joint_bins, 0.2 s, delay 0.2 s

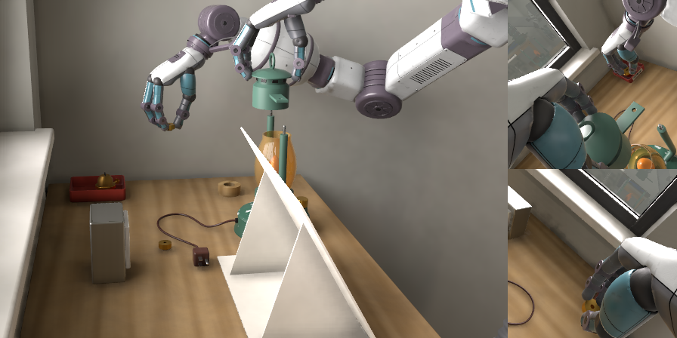R joints 41 47 -7 98 57 -75 -7, 728 -441 203, 4 2 -100, 94 34 5, 15, tips 22 40 153, 34 75 154, 9 76 154. L joints 115 5 -93 113 61 -88 96, 524 -259 352, 0 1 -100, -97 23 0, 76, tips 21 -10 153, 34 -106 155, 9 -106 154. Torso joints 525. Base. Camera 724 1145 598, -11 -95 -30, -99 11 3

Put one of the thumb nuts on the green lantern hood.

127 128 128 128 128 128 128 1 128 128 128 128 128 128 128 128 128 127 126 126 128 126 128 130 132 128 128 128 128 128 128 128 128 128 128 128 128 128
